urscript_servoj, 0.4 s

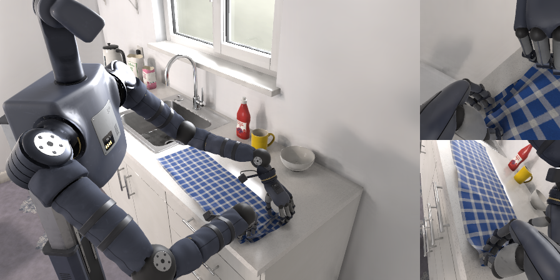R joints 50 19 -77 76 77 -48 -44, 494 29 936, 4 0 -100, 3 100 0, 0, tips 16 42 122, 21 57 124, 4 58 124, -12 54 122, -27 56 109. L joints 35 20 -37 65 52 -53 -34, 618 140 927, 2 2 -100, -67 74 0, 44, tips 15 -17 125, 21 -76 125, 4 -76 125, -13 -77 121, -28 -78 109. Torso joints 907. Camera 498 -744 1789, -11 85 -52, 99 11 -3
servoj([0.8641, 0.3390, -1.3521, 1.3209, 1.3495, -0.8366, -0.7725]) # right
rq_move(254) # right
set_thumb([0.016, 0.042, 0.122]) # right
set_index([0.021, 0.057, 0.124]) # right
set_middle([0.004, 0.058, 0.124]) # right
set_ring([-0.012, 0.054, 0.122]) # right
set_little([-0.027, 0.056, 0.109]) # right
servoj([0.6113, 0.3440, -0.6406, 1.1270, 0.9161, -0.9288, -0.5858]) # left
rq_move(138) # left
set_thumb([0.015, -0.017, 0.125]) # left
set_index([0.021, -0.076, 0.125]) # left
set_middle([0.004, -0.076, 0.125]) # left
set_ring([-0.013, -0.077, 0.121]) # left
set_little([-0.028, -0.078, 0.109]) # left
set_torso([0.907])

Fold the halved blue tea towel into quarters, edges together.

servoj([0.8643, 0.3378, -1.3518, 1.3181, 1.3511, -0.8369, -0.7746]) # right
set_thumb([0.016, 0.045, 0.121]) # right
set_index([0.021, 0.055, 0.124]) # right
set_middle([0.004, 0.057, 0.123]) # right
servoj([0.6097, 0.3410, -0.6414, 1.1187, 0.9170, -0.9229, -0.5914]) # left
set_index([0.021, -0.076, 0.126]) # left
set_middle([0.004, -0.077, 0.125]) # left
